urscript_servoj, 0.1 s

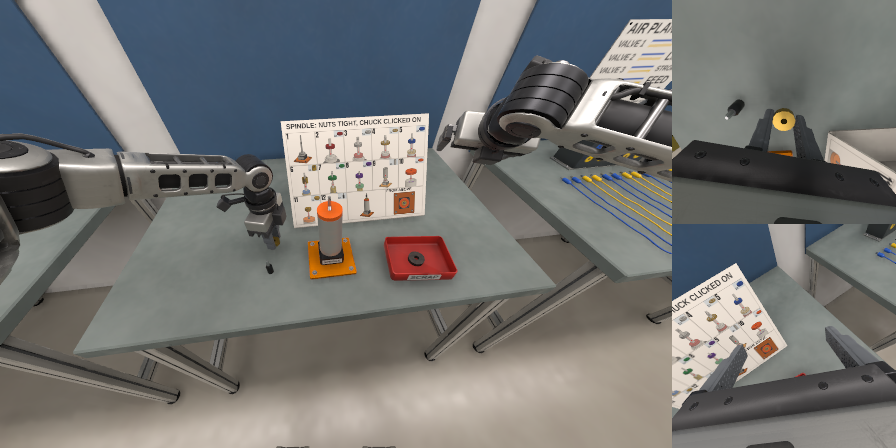R joints 89 57 -83 115 45 -83 -105, 548 -278 285, 73 -23 -65, -30 -95 0, 110. L joints 86 30 -110 78 91 -68 130, 509 167 45, 1 0 -100, 99 -16 1, 29. Torso joints 483. Base. Head 0 46. Camera 121 0 507, 70 0 -72, 0 -100 0
servoj([1.5599, 1.0014, -1.4415, 2.0098, 0.7781, -1.4503, -1.8245]) # right
rq_move(0) # right
servoj([1.5071, 0.5209, -1.9246, 1.3659, 1.5890, -1.1795, 2.2671]) # left
rq_move(188) # left
set_torso([0.483])
set_base([0.000, 0.000, 0.0000])
set_head([-0.0006, 0.8021])

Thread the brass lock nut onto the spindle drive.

servoj([1.5532, 1.0024, -1.4452, 2.0112, 0.7703, -1.4453, -1.8193]) # right
servoj([1.5917, 0.5248, -1.8867, 1.4292, 1.6284, -1.2690, 2.3519]) # left
rq_move(217) # left
set_torso([0.486])
set_head([-0.0024, 0.8011])
